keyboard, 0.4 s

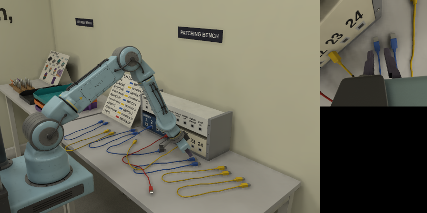R 131 649 1207, 54 83 14, 24 0 -97, 22. Base. Camera 1446, 0 33 94, 100 0 0

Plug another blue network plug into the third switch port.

> d5 f15 w3 e1
